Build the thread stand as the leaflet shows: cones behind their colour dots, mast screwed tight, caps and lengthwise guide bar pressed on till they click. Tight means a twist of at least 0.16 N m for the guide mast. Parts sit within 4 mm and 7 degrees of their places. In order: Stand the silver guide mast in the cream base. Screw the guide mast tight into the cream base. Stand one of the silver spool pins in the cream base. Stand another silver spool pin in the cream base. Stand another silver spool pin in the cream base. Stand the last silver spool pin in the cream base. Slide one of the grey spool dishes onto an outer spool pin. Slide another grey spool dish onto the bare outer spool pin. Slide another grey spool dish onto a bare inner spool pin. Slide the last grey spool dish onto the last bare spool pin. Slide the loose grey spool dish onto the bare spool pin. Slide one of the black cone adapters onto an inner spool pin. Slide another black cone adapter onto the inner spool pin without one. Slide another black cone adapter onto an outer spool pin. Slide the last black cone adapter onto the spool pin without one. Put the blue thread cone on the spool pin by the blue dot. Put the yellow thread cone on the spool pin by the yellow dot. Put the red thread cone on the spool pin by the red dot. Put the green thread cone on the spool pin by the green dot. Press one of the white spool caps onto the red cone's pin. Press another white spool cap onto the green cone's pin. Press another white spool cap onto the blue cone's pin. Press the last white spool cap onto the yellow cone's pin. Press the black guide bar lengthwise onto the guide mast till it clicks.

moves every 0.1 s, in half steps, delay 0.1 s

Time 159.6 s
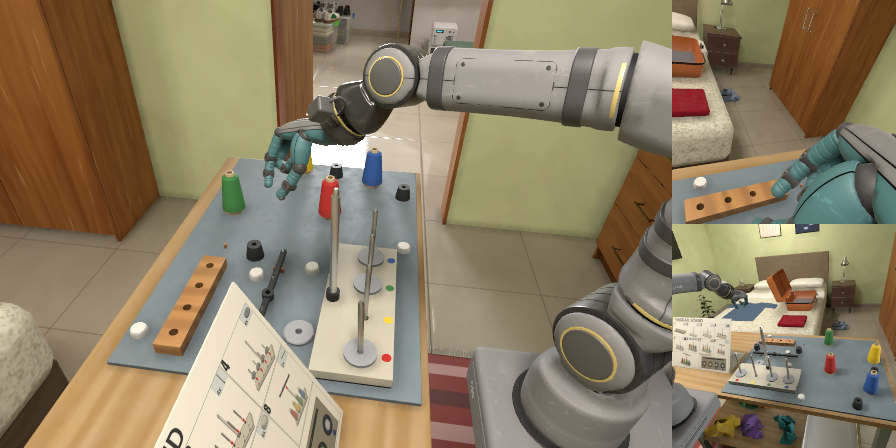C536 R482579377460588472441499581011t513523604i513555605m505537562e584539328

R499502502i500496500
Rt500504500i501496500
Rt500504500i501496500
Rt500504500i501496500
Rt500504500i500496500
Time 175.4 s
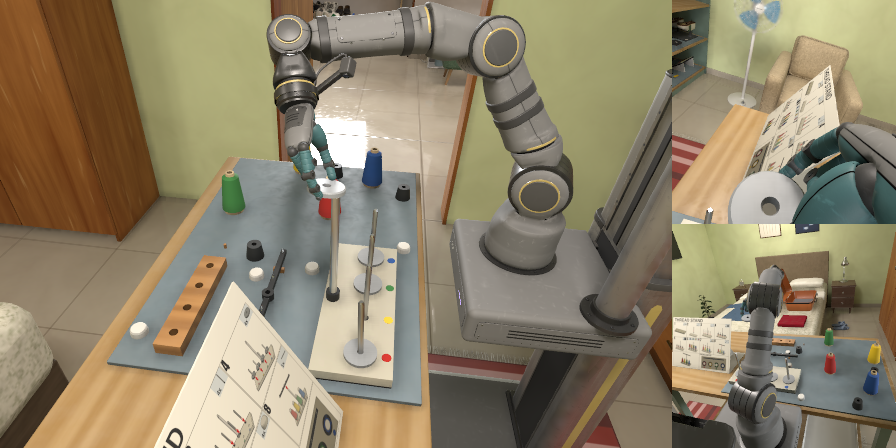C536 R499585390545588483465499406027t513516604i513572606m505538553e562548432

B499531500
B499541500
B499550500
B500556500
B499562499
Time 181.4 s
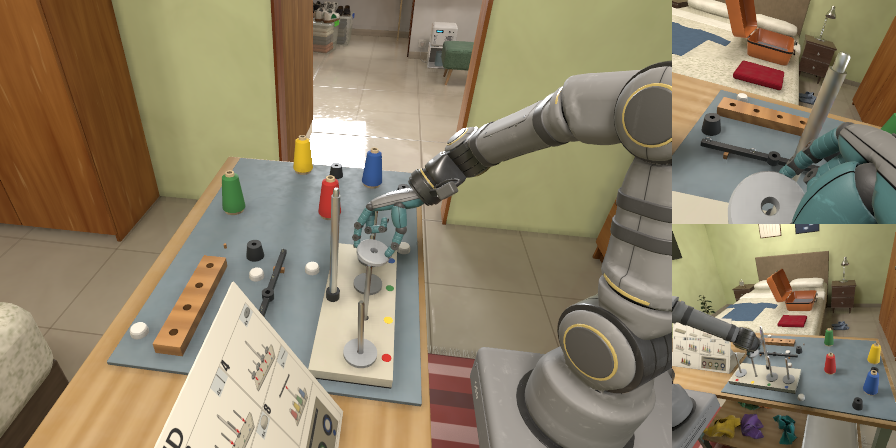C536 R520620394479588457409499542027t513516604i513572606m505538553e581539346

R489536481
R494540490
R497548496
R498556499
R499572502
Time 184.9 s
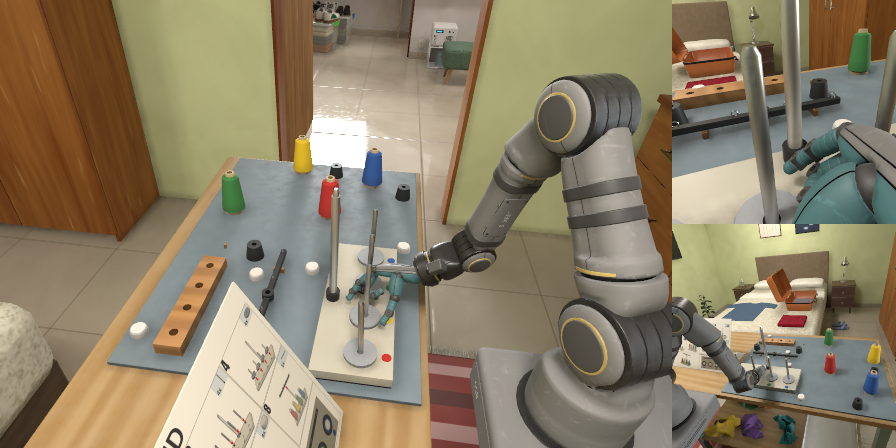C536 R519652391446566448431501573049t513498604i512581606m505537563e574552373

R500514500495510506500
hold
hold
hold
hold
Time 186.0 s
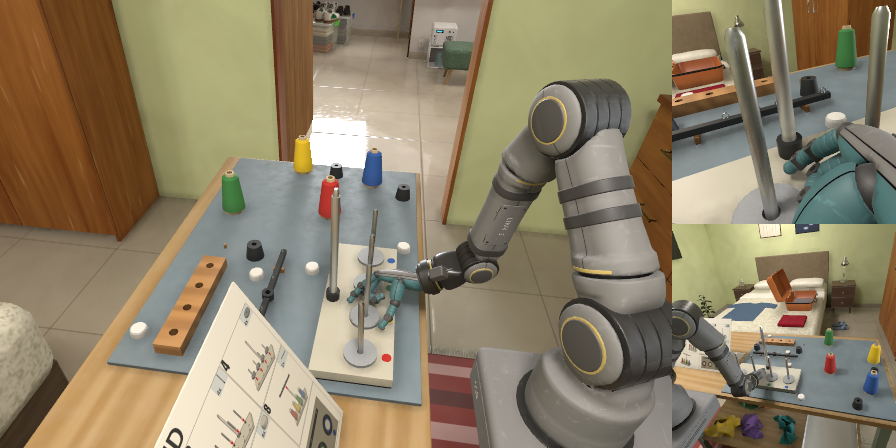C536 R519655392441562449435501576049t513498604i512581606m505537563e574554376

R498516499
hold
hold
R500516500t500504500i500498500
R499520502t500506500i500496500
R499520502t500506500
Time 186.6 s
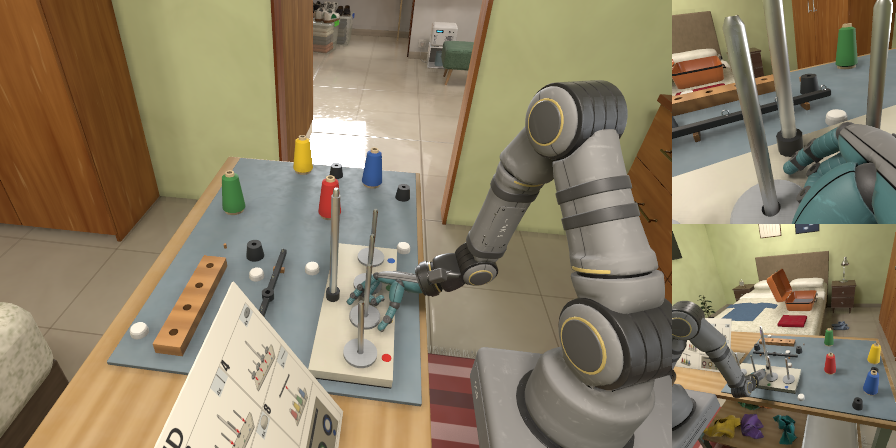C536 R519656391441562449435501576048t513498604i512580606m505537563e574555377

Rt500505500i500496500
Rt500506500i500496500
Rt499505500i499495500
Rt499505500
Rt498500500i499495500
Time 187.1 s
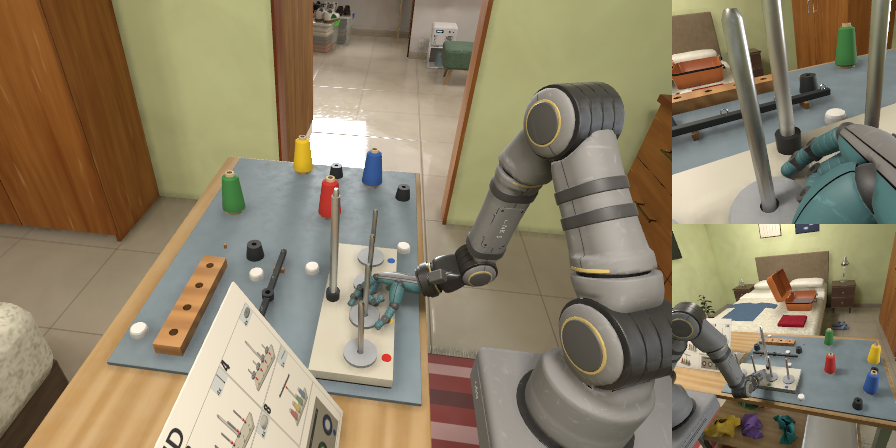C536 R519656392440562449435500576039t514505604i514577605m505537563e574556378

Ri499495500
Ri499495500
Ri499495500
Ri499495500
Ri499495500
Rt499503500i499497500m500500499
Rt499508500i500492500m500500497
Rt499509500i500491500
Rt499509500m500500497
Rt499509500i500491500m500500497
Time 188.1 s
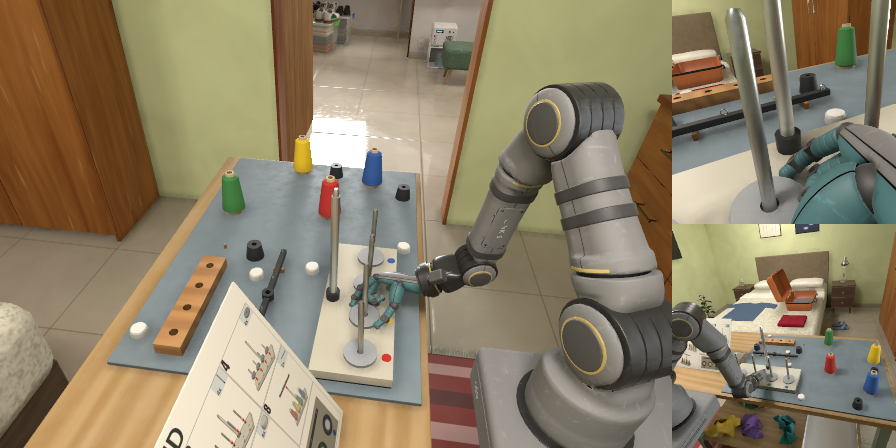C536 R519656392440562449436500576035t514507604i514573605m505537560e574556378

hold
R498512499m500500497
hold
R499510497
R499508497m500500498
R498504499
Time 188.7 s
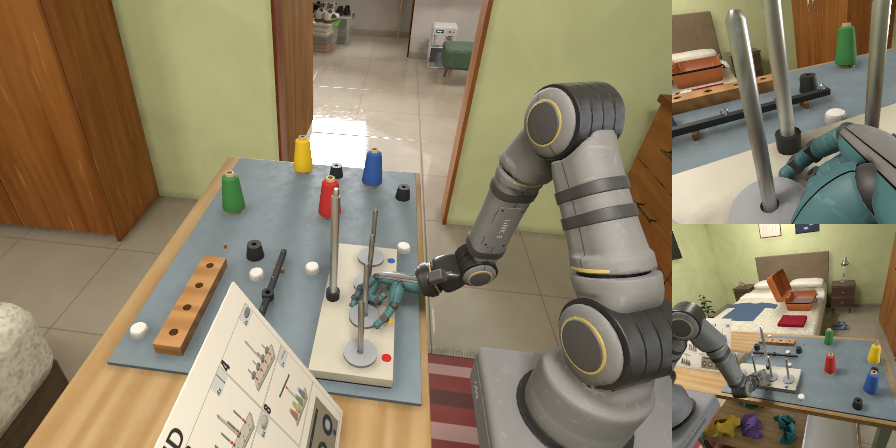C536 R519656392441562449436501576034t514508605i514572605m505537556e574556377

R498500499
R498496499t499508499i500491499m500500498
R500492500t499507499i499492499m500501498
R500482500t500507499i500493499m500501499
R500472500t500507499i500493499
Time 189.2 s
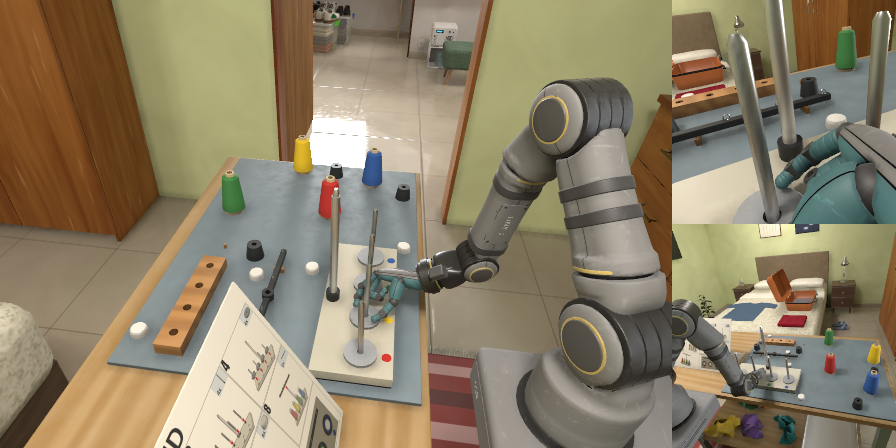C536 R519653391441562449436501576021t513516604i513562605m505537553e574554375

R498464499t499499501i499500501m500499509
R497474501t499501501i499498501
R497488501t499502501i499498501
Rt500504500i500495500
Rt500505500i500494500
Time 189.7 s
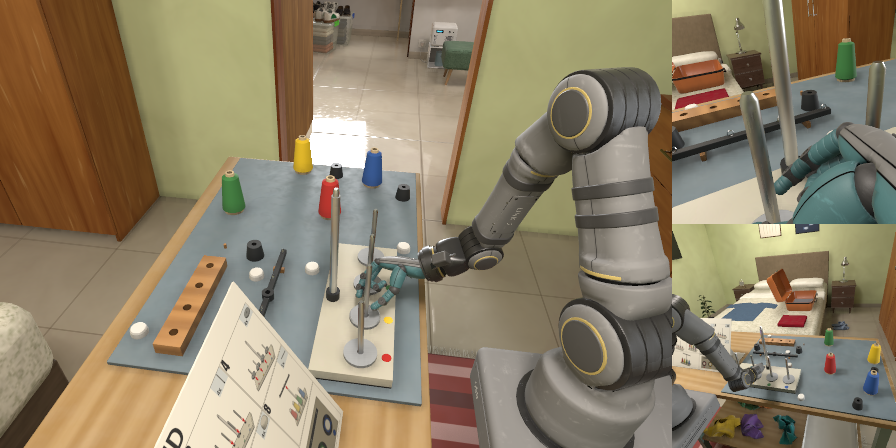C536 R519647392441562449436501576014t513520605i512558605m505536562e576549369

Rt500505500i500494500
R498504499i501494500
Rt500504500i501494500
Rt500505500i501494500
Rt500505500i501494500
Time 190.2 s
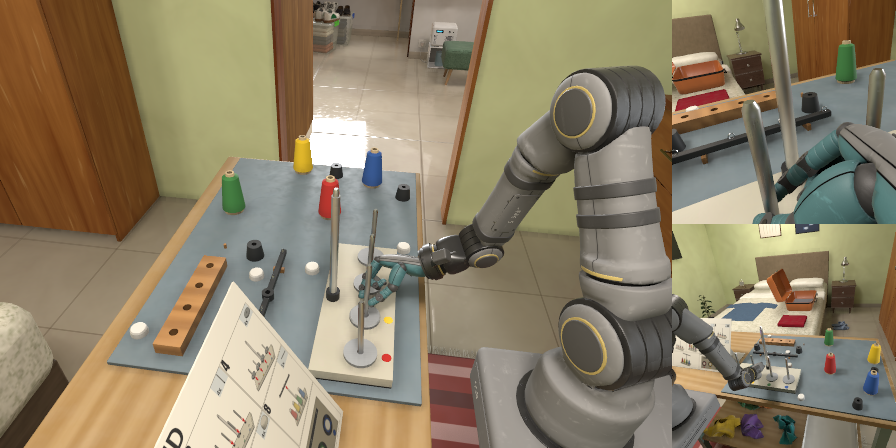C536 R519645391441562449436501576004t513526605i513549606m505537562e576548368

R499510502t500505500i501494500
R499508502t500500499i500498499
R499496502t500500499i500500499
R500478500t500499499i500502499
R500450500t501500500i500504500
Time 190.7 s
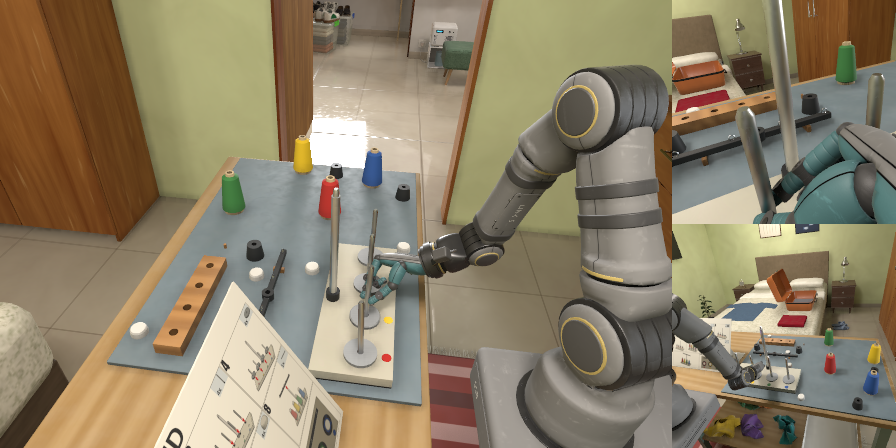C536 R519644392441562449436501576003t512526605i514545606m505537562e576548367

R498424499t500499500i499506500
R498396499t501498500i499507500
R498376499t501495500i499511500
R500360500t500490500i499515499
R500352500t500503500i500503499
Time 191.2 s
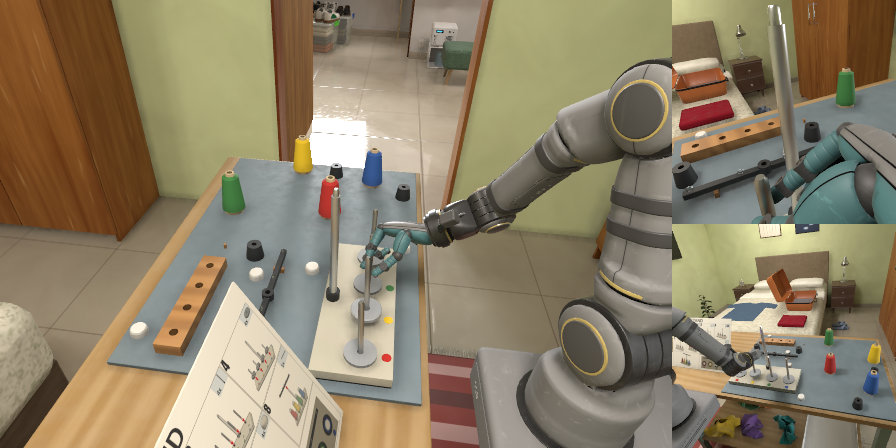C536 R518624392441562449436501576009t513522605i513552607m505537562e581540351

R500354500t499500500i500502499
R500360500t500500499i500501499
R498378499t500498499
R498398499t500498500
R498426499
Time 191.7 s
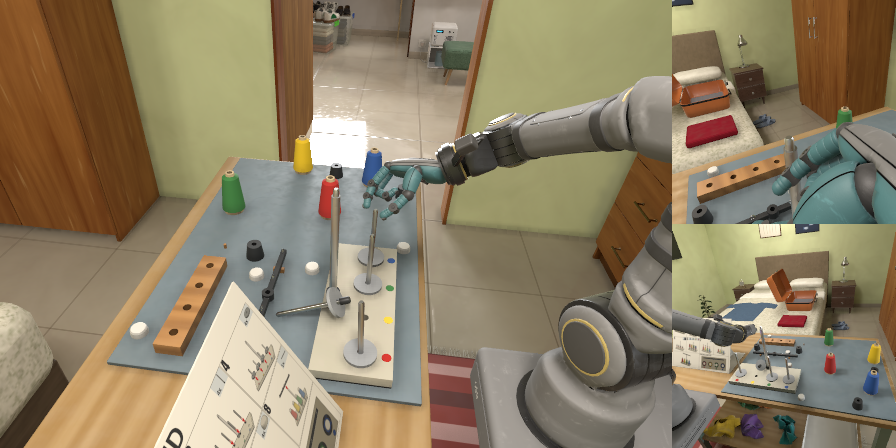C536 R519595392441563450436501577014t513520604i513558605m505537562e587538329

R500450500
R500476500
hold
hold
R497510501
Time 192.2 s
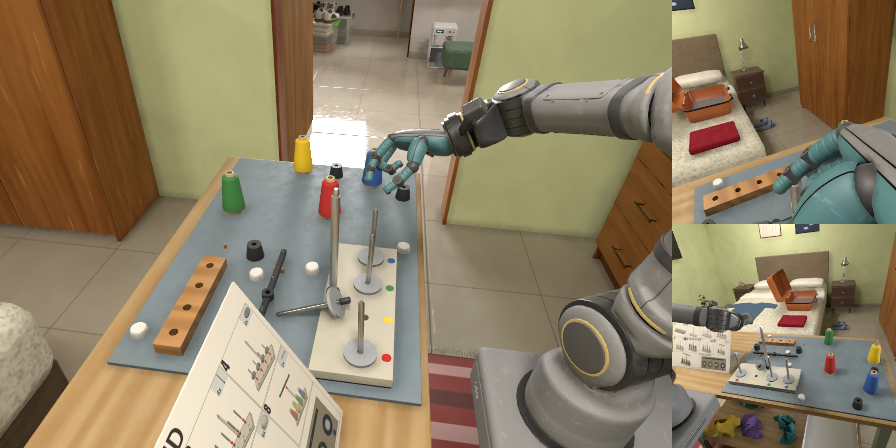C536 R519585391441562449436501577015t512520605i513558605m505537562e589539325

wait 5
R498512504
hold
hold
hold
hold
Ri500502501m500500501
Rt500493501i500509502m499500508
Rt500482501i501519501m498512529
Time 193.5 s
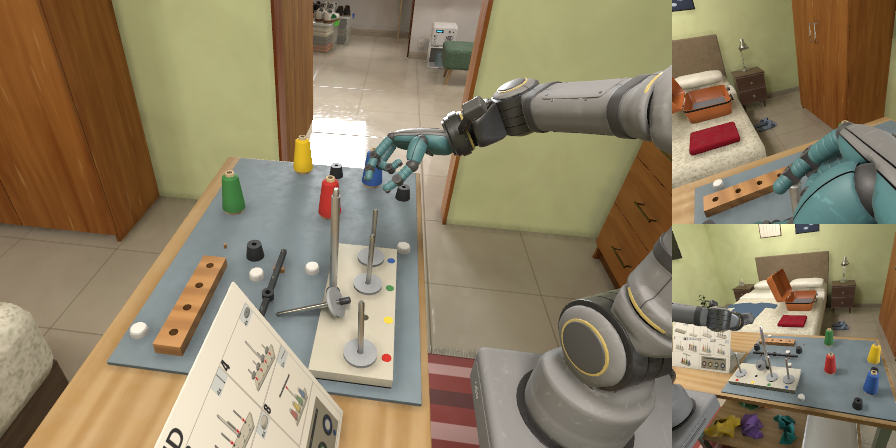C536 R519585392440562449436501576016t512520605i513559605m505537562e589539325

Rt500474499i502523499m497531540
Rt500476498i502522497m498549534
Ri504514497m500539516
Rm501525502
Rm501512499
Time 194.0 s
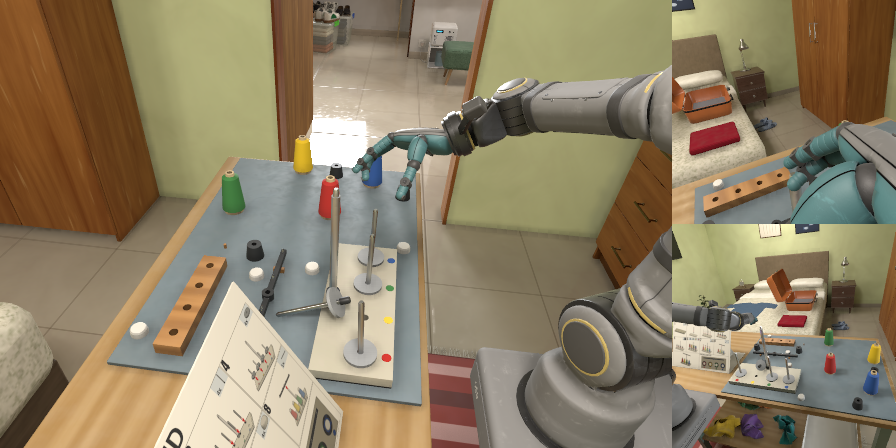C536 R519585392440562449436501576078t512492604i515587605m503577606e589539325

Ri501501500
hold
B500497500
B500489500
B500479500
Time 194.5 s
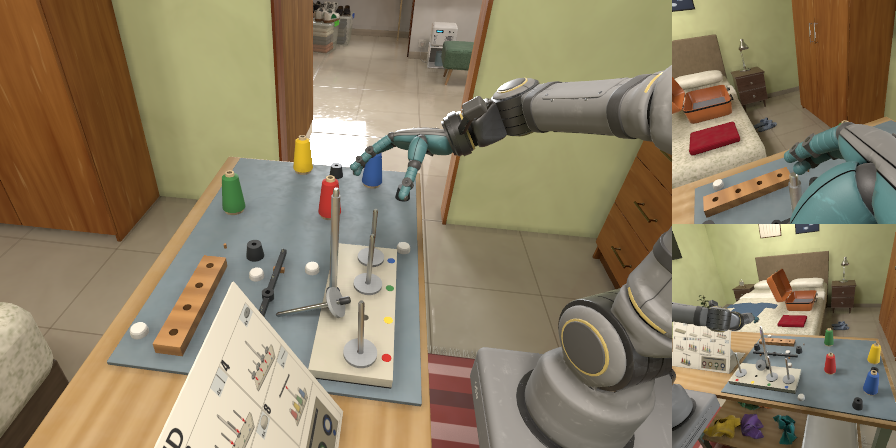C536 R519585392440562449436501576081t512490603i518590604m504589605e589539325

B501469500
B501460501
B501453501
B500446500
B500440500
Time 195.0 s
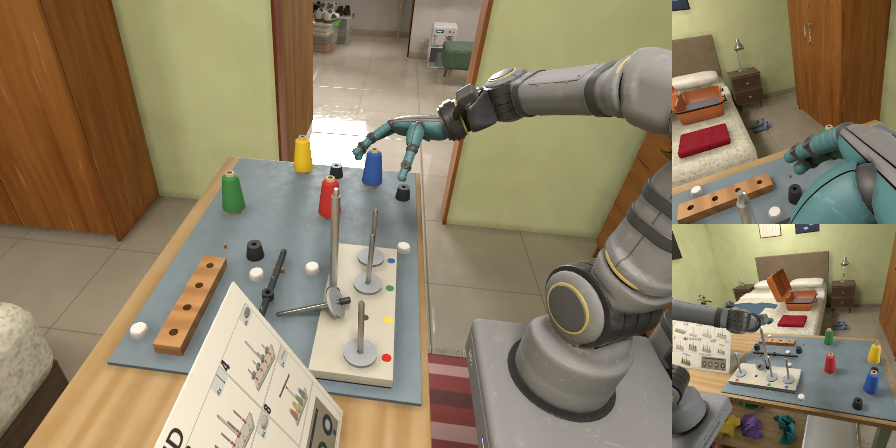C536 R521586409441562449435501576081t512490603i518589604m504589605e591539343

B501435501
B501432501
B501430501
B501430501
B501432501
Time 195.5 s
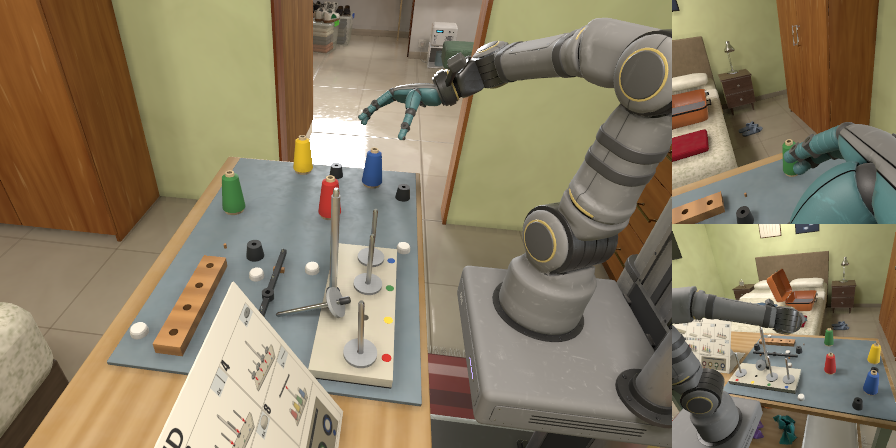C536 R525585444441562449435501576081t512490603i518589604m504589605e595539378

B501436500
B501440500
B501445501
B501452501
B500461500
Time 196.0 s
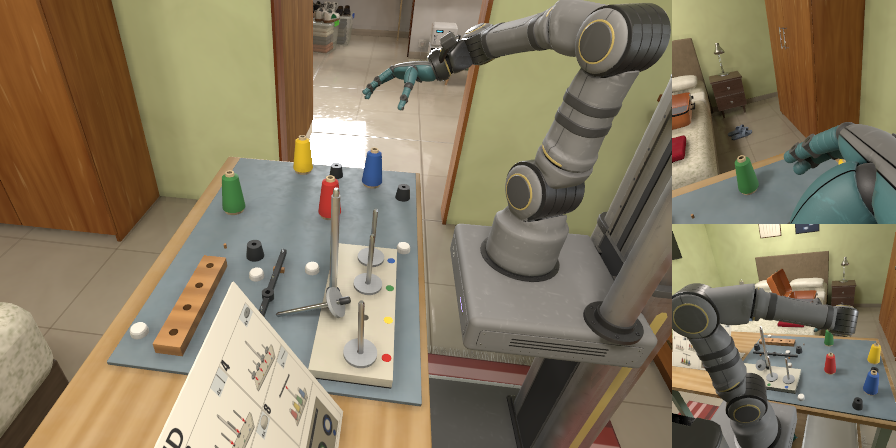C536 R528585478441562449435501576081t512490603i518589604m504589605e598539411

B500470500
B500480500
B500490500
hold
hold
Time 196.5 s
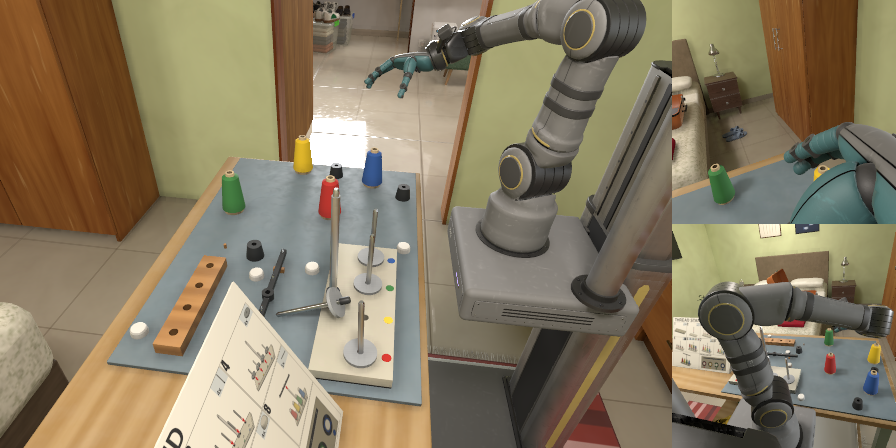C536 R530585492441562449435501576081t512490603i518589604m504589605e600539425

hold
hold
R499504502
hold
hold
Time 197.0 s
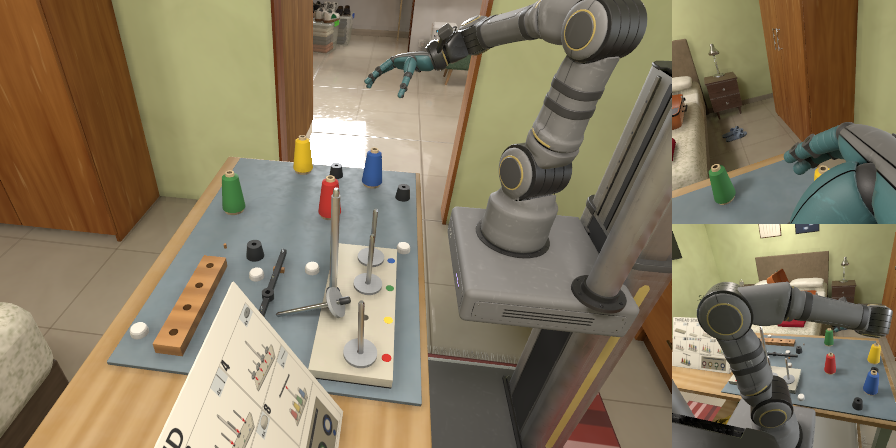C536 R530584491441562449435501576081t512490603i518589604m504589605e600539425

Re485500495
R497510501e477500493
Re471502490
R495514493501500498500t500509501i500491501m500494500
R490520480504502495500t500515501i500485501m500489500
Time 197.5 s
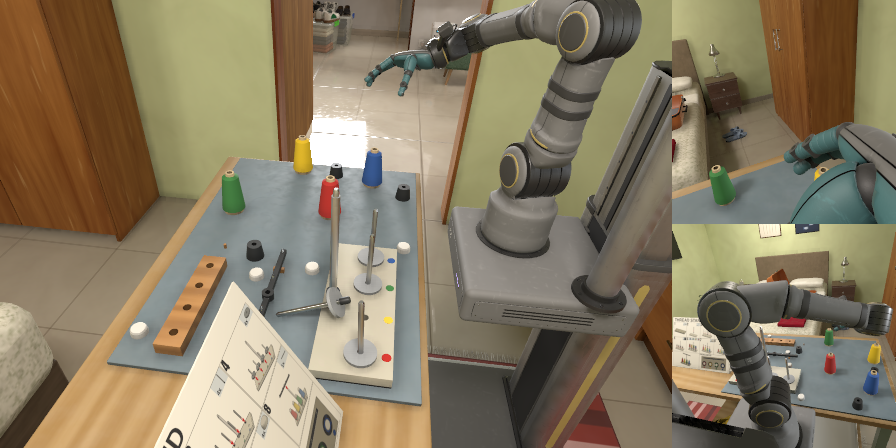C536 R530584491441562449435501576081t512490603i518589604m504589605e598539424

R482528455507502490500t500515501i500485501m500487500e494512448
R472538431511504486500t500512500i500487500m500488500e500520422
R462548404517504479500t500512500i500488500m500488500e506534396
R454556380521506475500t500513500i500488500m500488500e514552376
R449562362523506471500t500512500i500489500m500488500e515574360
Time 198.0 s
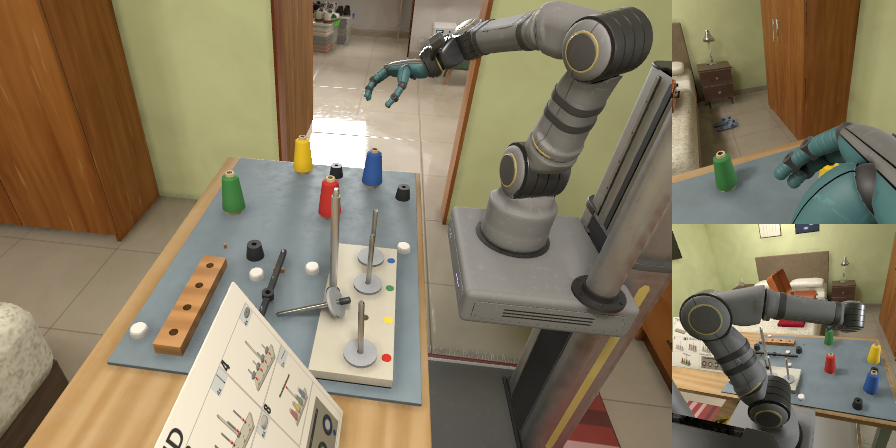C536 R525588480445570455437501577046t512510605i518567605m504571605e596542413

R447566352524508469500t500503500i500495500m500489500e510600351
R450570347525508468500t500503500i500496500m500495500e516620359
R460572345526508466500t501500500i500499500m500501500e526634373
R472574342526508466500t501505499i500496499m500501500e538642394
R487574340526508466500t500502500i500499500m500498500e539664406
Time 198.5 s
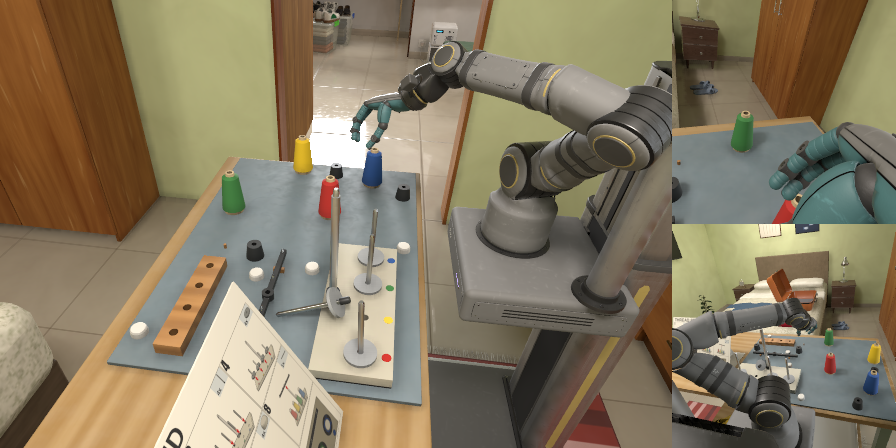C536 R516599450461587470441500581030t513518605i518559605m504561605e600561385

R500572344523508467500t500503500i500498500m500498500e529682423
R509560382518506473500t499500500i500501500e518650449
R507542430i500501500m500499500
hold
hold
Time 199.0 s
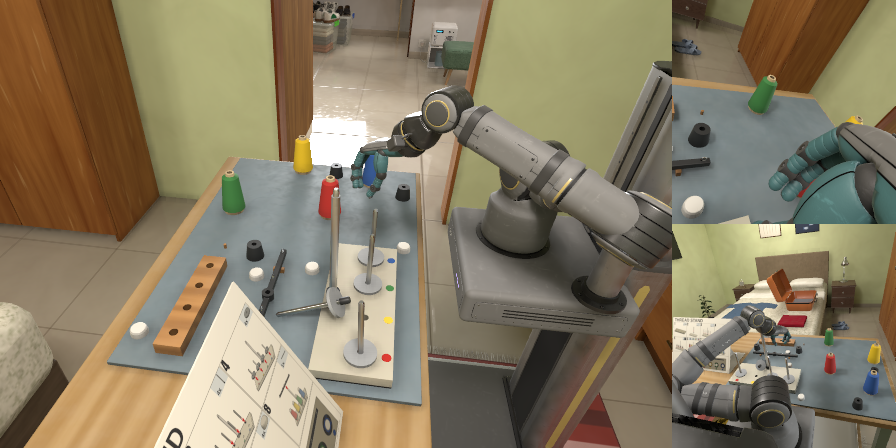C536 R517610426476596484444499583026t512520604i518558605m504559605e605591371

hold
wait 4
R499502502
R499498502
R498494504
hold
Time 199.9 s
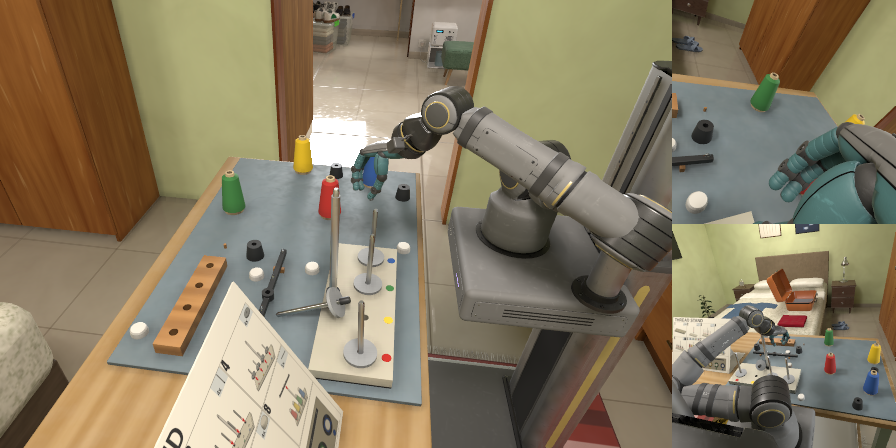C536 R517610426477596484444500583026t512520604i518558605m504559605e605592371

hold
hold
R499502502
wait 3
R497500501497502501500
R496494500493504501500
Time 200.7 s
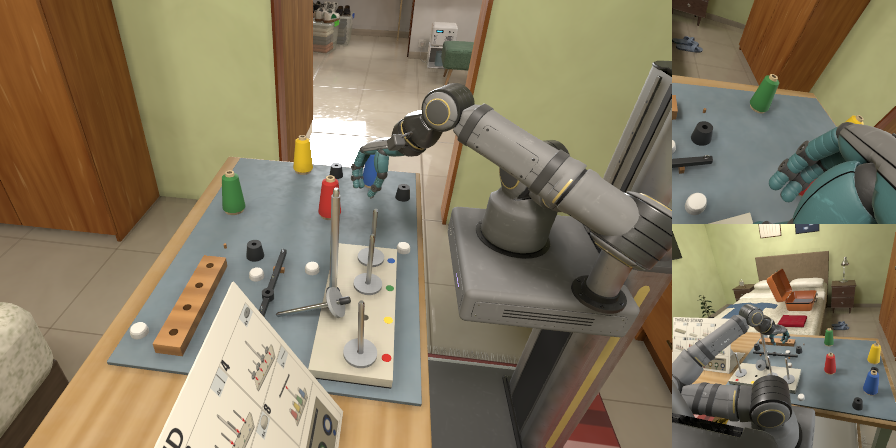C536 R517609426477596484444500583026t512520604i518558605m504559605e605592371

R492484498488508503500e493472505
R490474497481512502500e491456509
R487462498476516504500e490442515
R486450502471522506500e488430521
R482438509466528506500e484418528
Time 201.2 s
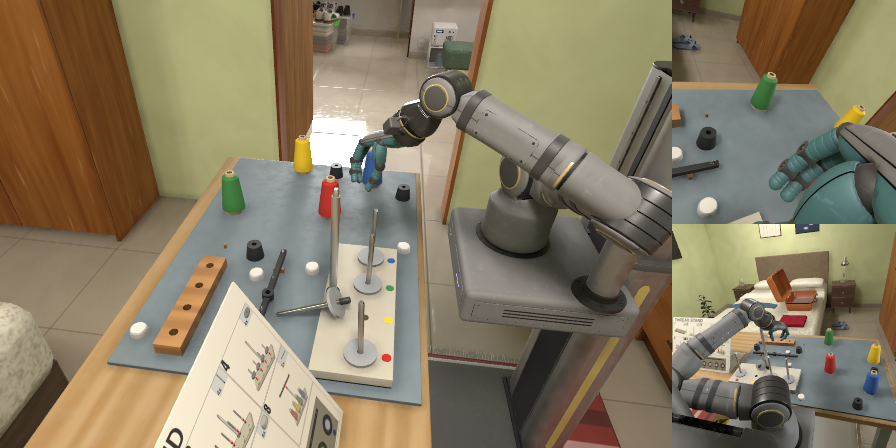C536 R515604425473593476450508586026t512520604i518558605m504559605e604586372

R481426520461534508500e479408539
R483416534456540508500e476402549
R485406553452546508500e475396561
R490398575449552509500e474392576
R495396598446556510500e476390591
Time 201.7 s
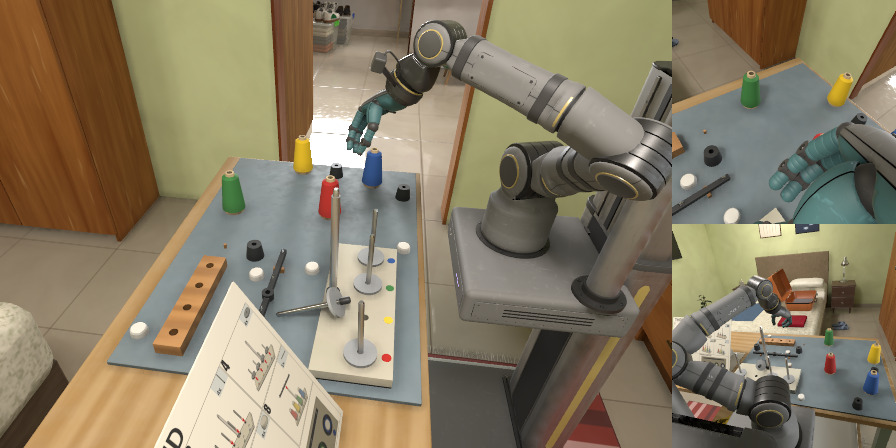C536 R512587429461582459472532590026t512520604i518558605m504559605e600569379

R504400606448554506500e487394605
R513412593452542499500e506400621
R516432563458520491500e523408636
R512456535465498481500e528420647
R499496520472482471500e516436655
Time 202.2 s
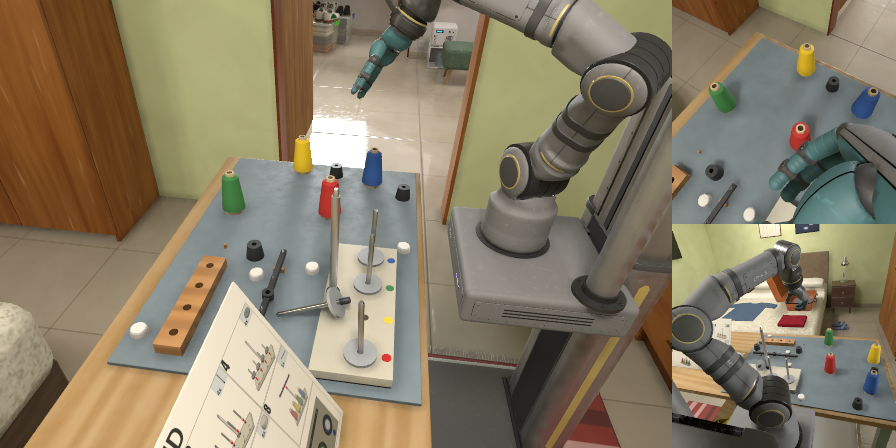C536 R513567445448567447496560580026t512520604i518558605m504559605e599548400

R484524514478476463500e488450657
R468550516485476457500e456466650
R454574513493478450500e426482633
R441596507501480447500e399500611
R433614496511482445500e380514586
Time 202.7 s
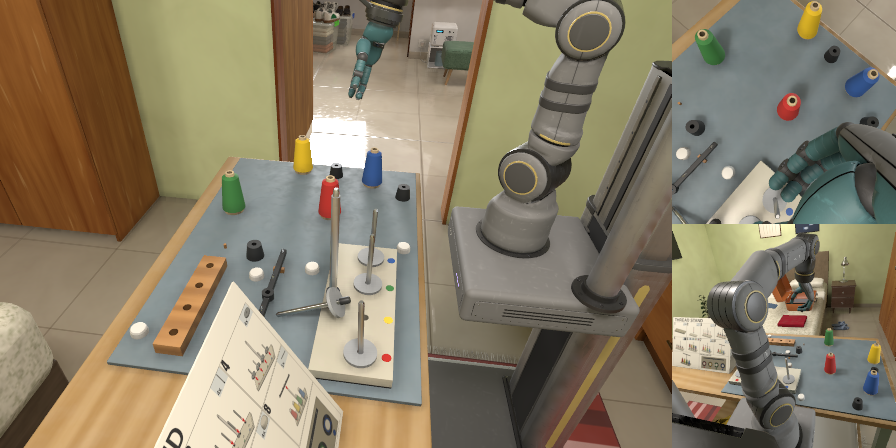C536 R510571447475569433503570571026t512520604i518558605m504559605e597538430

R432628485521482443500e368528556
R434634472531482446500e364540527
R438636463538482450500e367550500
R442632454544482455500e376558475
R451624450550482462500e390560457
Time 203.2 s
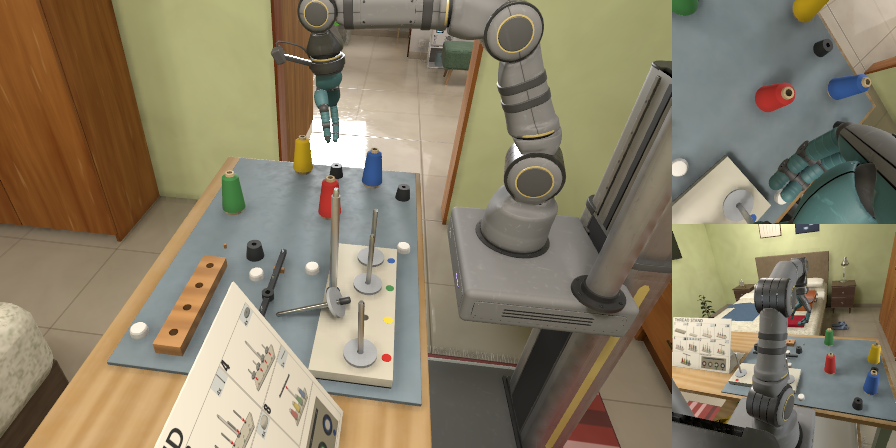C536 R498594444511582444518554583026t512520604i518558605m504559605e572544441

R457614446551482469500e405562445
R466602446550482475500e422560437
R473590447547482481500e436558435
R479576452545482486500e450552438
R483564456538484490500e463546444
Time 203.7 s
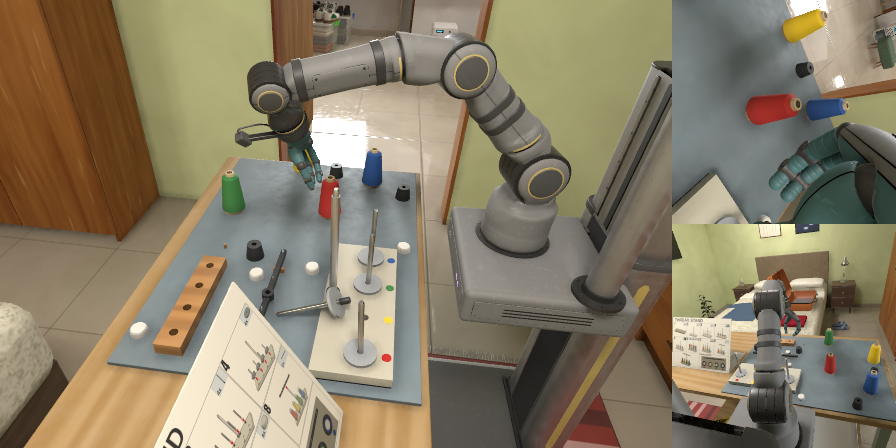C536 R491613435534591476514520597026t512520604i518558605m504559605e553556432

R488552465532488493500e474538452
R491540473524490496500
R495530482
R497520492509496500500
hold
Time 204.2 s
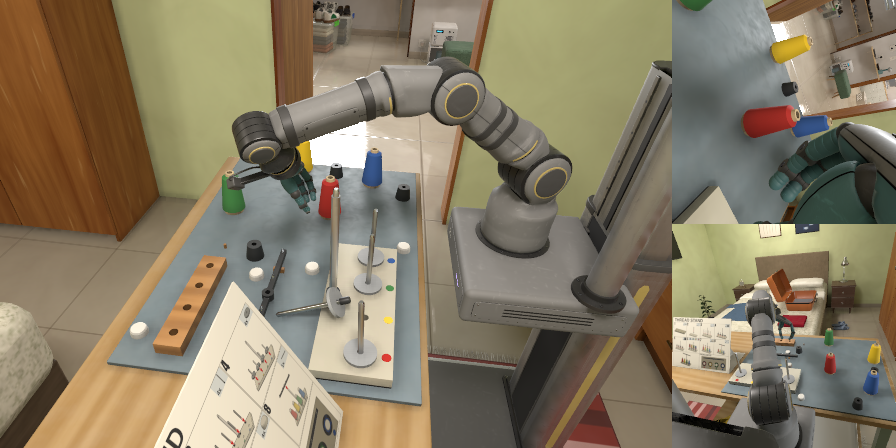C536 R489620429539592496507501600026t512520604i518558605m504559605e547563423

R500512500
hold
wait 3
R502516501
R502518501
R502518501
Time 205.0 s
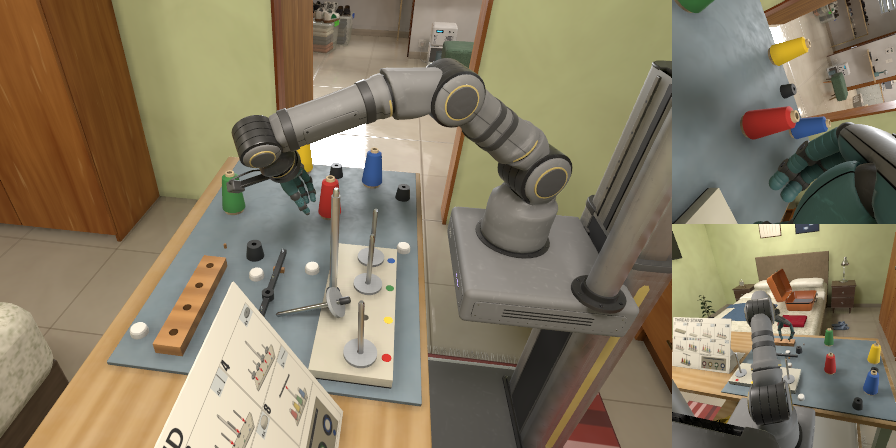C536 R489621429539592498507500600026t512520604i518558605m504559605e547563422

hold
R501514503
hold
hold
hold
B500507500
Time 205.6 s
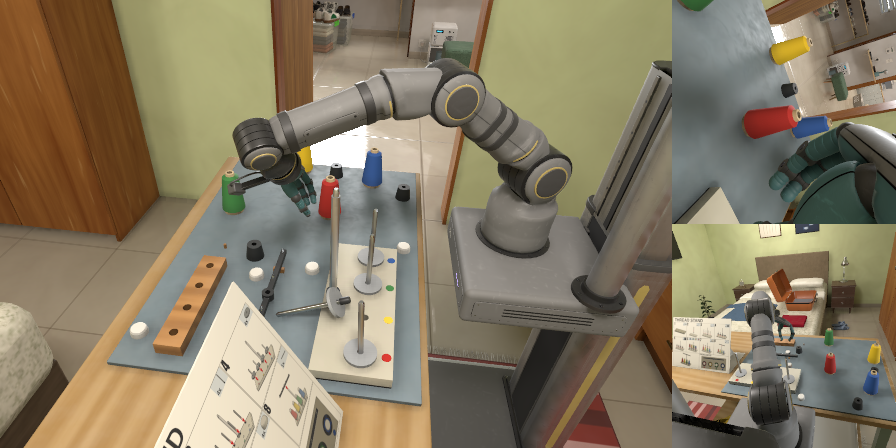C536 R490622429539592498507500600026t512520604i518558605m504559605e547563422

B500521500
B499536500
B499547501
B499552501
B499550500
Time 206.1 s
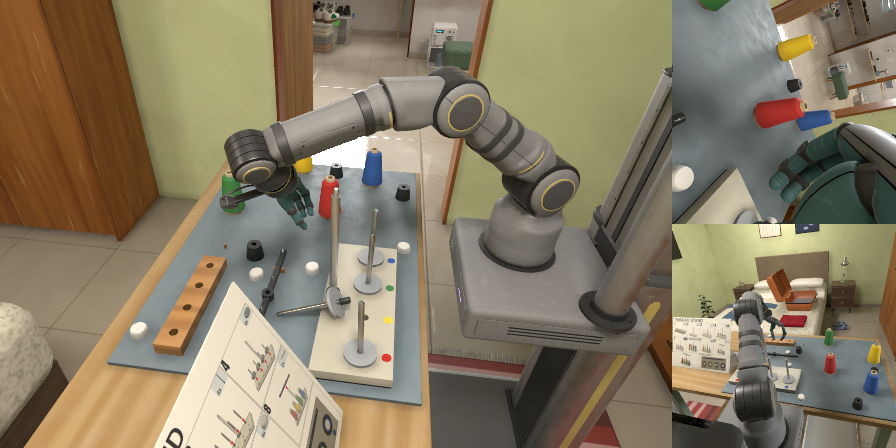C536 R488622415539592498507500600026t512520604i518558605m504559605e546563408

B499542500
B500528500
hold
hold
hold
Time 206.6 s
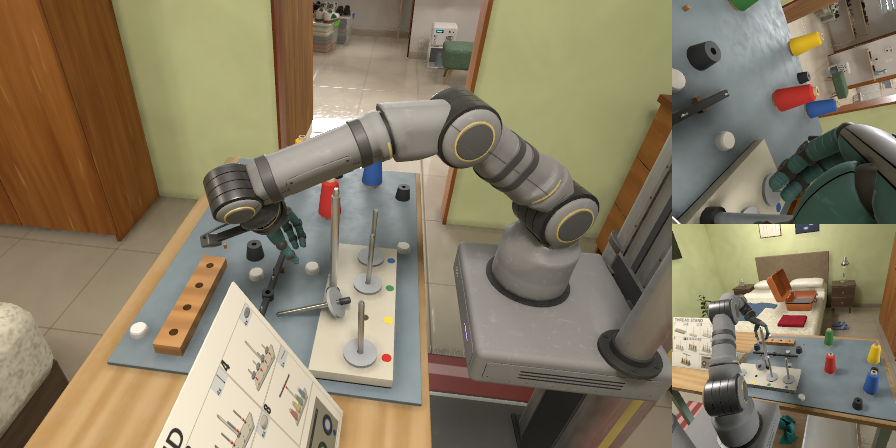C536 R486623396539592498507499600026t512520604i518558605m504559605e543564390

hold
hold
hold
hold
hold
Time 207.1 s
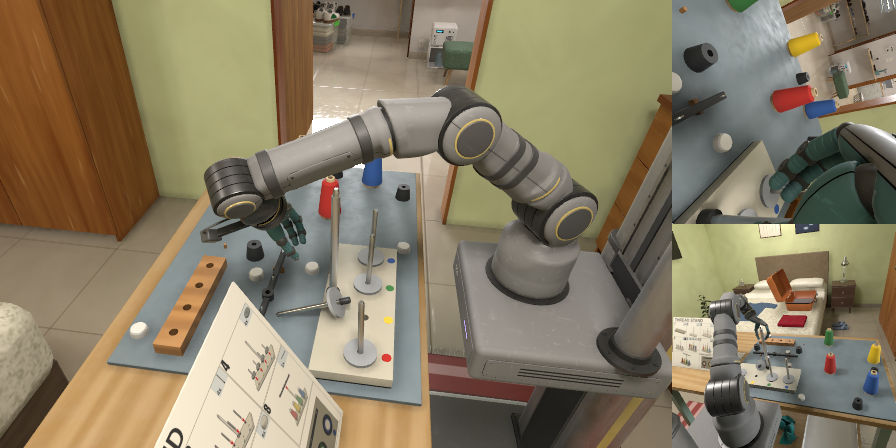C536 R486623397539592498507500600026t512520604i518558605m504559605e543564390

hold
R499516502i500501500
R497534501
R494560499499502497500
R493586496
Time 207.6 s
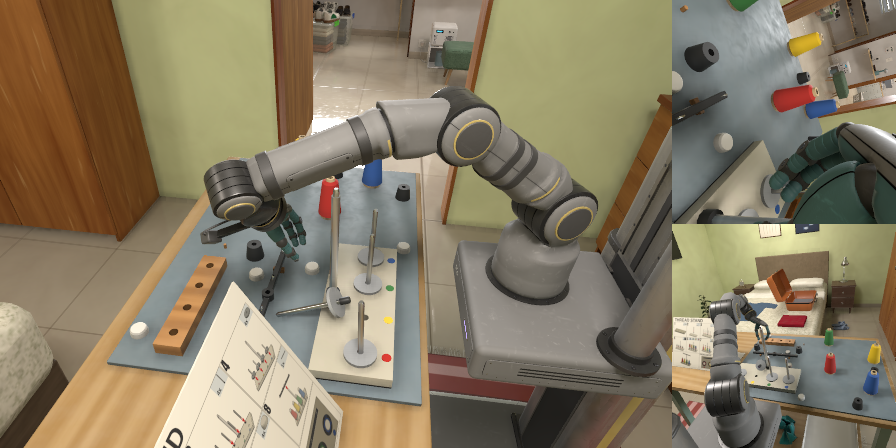C536 R486623397539592498507500600026t512520604i518559605m504559605e543564390

R493604496499502497500
R497612496499502497500
R502610496
R505602498499502497500
R508582497
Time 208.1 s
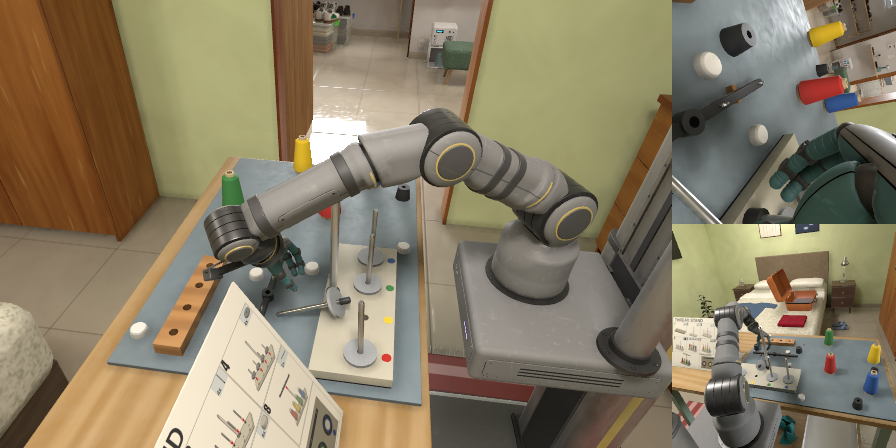C536 R485641396541591497508500600027t512520604i518559605m504559605e539571389

R509562500
R506540501
R505526503
hold
hold
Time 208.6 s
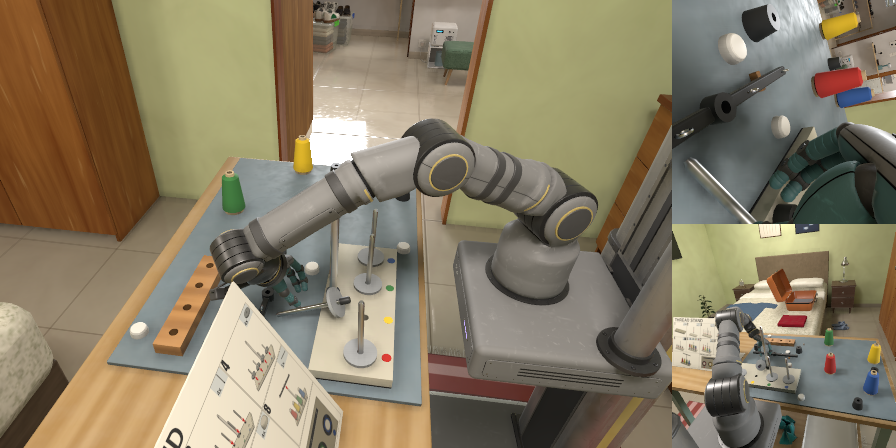C536 R487649396542591496509500600027t512520604i518559605m504559605e537575388

hold
R504524500499498506500
R509538500501496512500
R513548500501496512500
R513548500
R511542501
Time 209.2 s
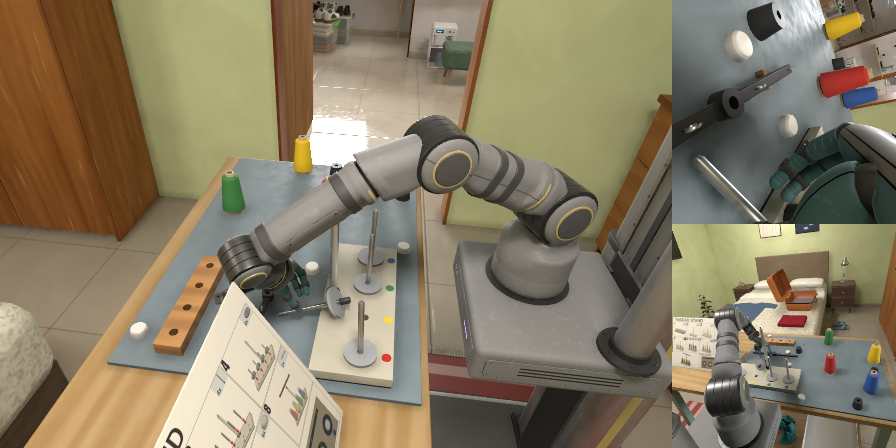C536 R488653396538593497507500600027t512520604i518559605m504559605e538573388

R509534500
R506526501
hold
hold
hold
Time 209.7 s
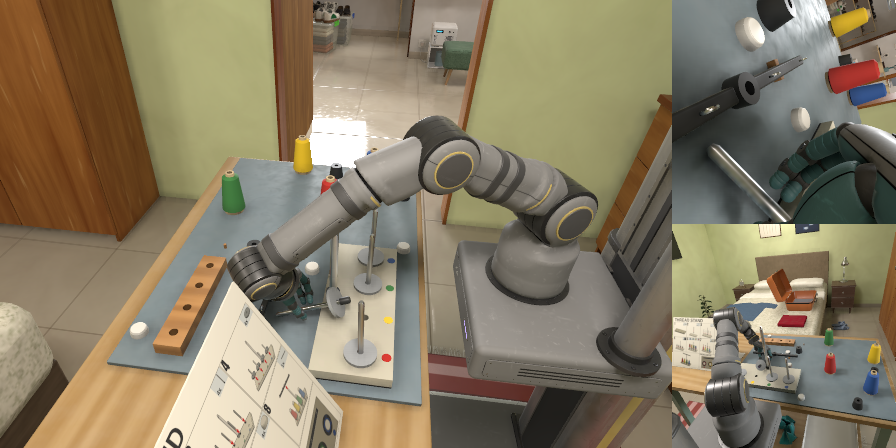C536 R489657396536593498507500600027t512520604i518559605m504559605e538573387

hold
R499512502
R499514502t500502500i500498500m500497500
Rt500504500i500496500m500495500
Rt500504500i500496500
Rt500504500i500496500m500495500
R502512501t500504500i500496500m500495500
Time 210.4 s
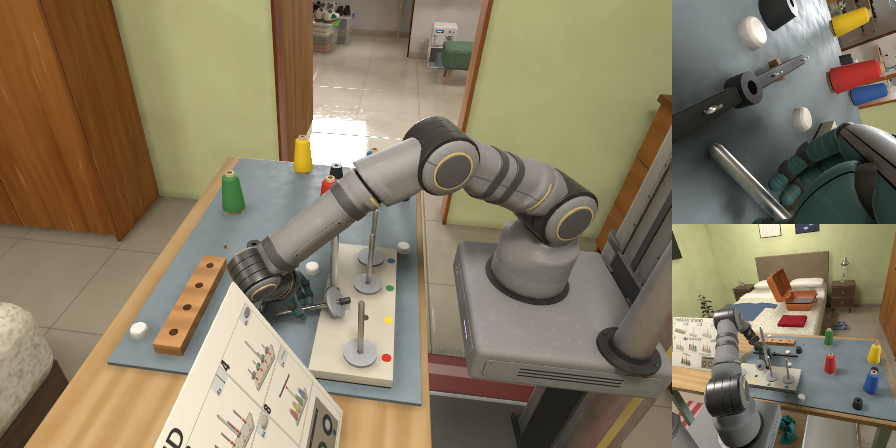C536 R489658396536593498507500600020t512523604i518556605m504555605e538573387

Ri500496500m500495500
Rt500504500i500496500m500495500
Rt500504500i500495500m500495500
Rt500504500i500495500m500495500
Rt500501500i500495500m499500500
